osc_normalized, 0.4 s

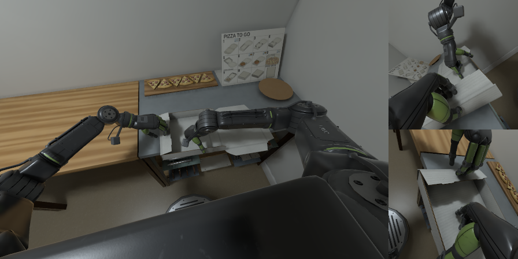R 379 -86 849, -22 -15 -96, 80 53 -27, 72, tips 18 -13 123, 13 104 124, 6 44 75, -10 40 66, -22 39 60. L 449 69 891, 0 -26 -96, 0 96 -26, 28, tips 15 -25 125, 21 -69 125, 4 -69 125, -12 -69 122, -28 -71 109. Base. Head -13 56. Camera 90 -16 1431, 54 -12 -83, -22 -97 0

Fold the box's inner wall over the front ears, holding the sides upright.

[-0.001, -0.005, 0.000, -0.002, -0.002, 0.033, -0.47, -0.013, 0.006, -0.003, 0.006, 0.005, -0.003, 0.000, 0.000, 0.000, 0.000, 0.000, 0.000, 0.000, 0.000, 0.000, 0.000, 0.000, 0.000, 0.000, 0.000, 0.000, 0.41, 0.000, 0.000, 0.000, 0.000, 0.000, 0.000, 0.000, 0.000, 0.000, 0.000, 0.000, 0.000, 0.000, 0.000, 0.000, 0.000, 0.000, 0.000, 0.000, 0.000]
